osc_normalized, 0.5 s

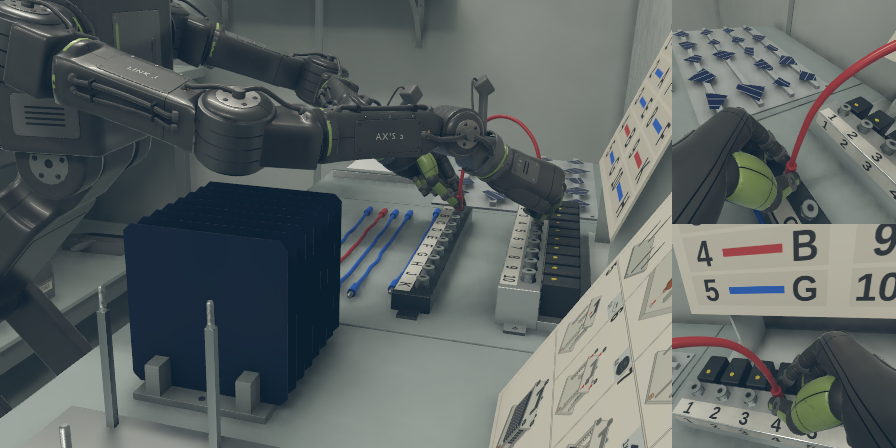R 725 3 80, 13 68 -72, 98 -19 0, 0, tips 16 37 124, 17 56 125, 6 45 63, -11 43 56, -22 42 51. L 600 103 53, 63 -23 -74, -36 -93 -1, 0, tips 17 -38 123, 16 -57 125, 7 -45 62, -10 -43 56, -22 -42 51. Base. Camera 625 -1110 391, -18 94 -31, 98 19 2

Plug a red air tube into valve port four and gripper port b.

[0.009, 0.002, 0.048, 0.000, 0.000, 0.000, 0.99, 0.000, 0.000, 0.000, 0.000, 0.000, 0.000, 0.000, 0.000, 0.000, 0.000, 0.000, 0.000, 0.000, 0.000, 0.000, 0.008, 0.004, 0.045, -0.001, 0.004, 0.000, 1.00, 0.000, 0.000, 0.000, 0.000, 0.000, 0.000, 0.000, 0.000, 0.000, 0.000, 0.000, 0.000, 0.000, 0.000, 0.000, 0.000, 0.000, 0.000]
